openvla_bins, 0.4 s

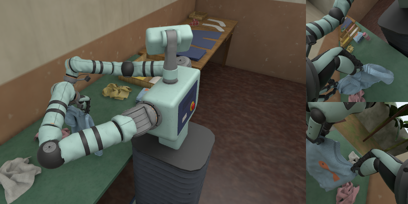R -427 13 1118, -2 80 60, -51 51 -69, 0, tips 10 36 103, 17 34 102, 4 46 108. L -323 48 1074, -2 80 60, -39 54 -74, 0, tips 13 -32 105, 18 -40 105, 5 -41 104. Base. Camera 1016, 2 -80 -60

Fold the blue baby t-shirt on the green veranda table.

130 129 135 128 128 128 0 128 128 128 128 128 128 128 128 128 131 129 135 128 128 128 0 128 128 128 128 128 128 128 128 128 128 128 128
